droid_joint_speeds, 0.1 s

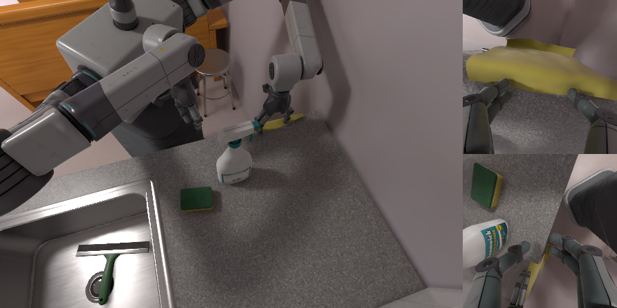R joints 147 43 -103 128 -66 89 106, 365 -116 1041, 19 -8 -98, -88 43 -20, 30, tips 0 -24 145, 12 23 147, -12 23 147. L joints 133 28 -121 93 -65 69 106, 567 65 927, 5 -6 -100, 62 79 -2, 90, tips 0 53 145, 12 -54 147, -12 -53 147. Torso joints 164. Camera 664 -423 1602, -23 41 -88, 88 47 -1

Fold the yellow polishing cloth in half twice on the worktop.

[0.00, 0.00, 0.00, 0.00, 0.00, 0.00, 0.00, 0.76, 0.000, 0.000, 0.000, 0.000, 0.000, 0.000, 0.000, 0.000, 0.000, 0.00, 0.00, 0.00, 0.00, 0.00, 0.00, 0.00, 0.30, 0.000, 0.000, 0.000, 0.000, 0.000, 0.000, 0.000, 0.000, 0.000, 0.000]
